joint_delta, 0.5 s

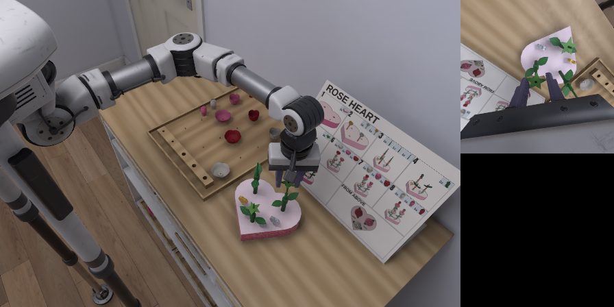R joints 18 93 86 91 87 94 41, 493 -493 174, 0 0 -100, -52 86 0, 35. Torso joints 690. Base. Camera 3 -637 858, 55 35 -76, 54 -84 0

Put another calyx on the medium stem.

R499491510503509489500465 B500500500
